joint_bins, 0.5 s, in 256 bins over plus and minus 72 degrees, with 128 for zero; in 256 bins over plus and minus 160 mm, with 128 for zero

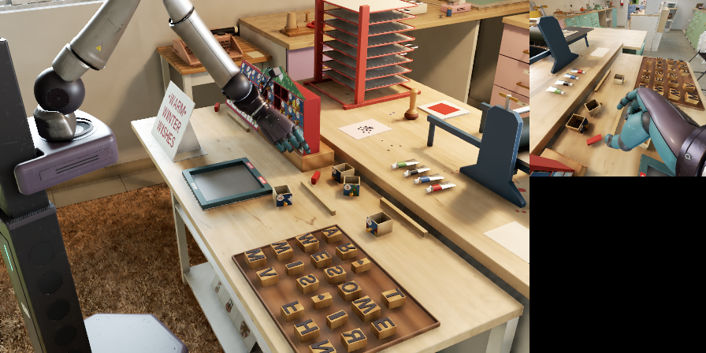R joints 28 45 4 102 76 -34 6, 557 -325 144, 57 -16 -81, -27 -96 -1, 37, tips 14 11 124, 15 82 125, 6 44 74, -10 40 66, -21 39 60. Torso joints 744. Base. Camera -396 -1256 788, 58 66 -49, 74 -67 -3

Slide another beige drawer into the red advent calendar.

144 140 120 108 121 147 120 100 128 128 128 128 129 128 128 128 128 128 128 128 128 128 128 128 128 128 128
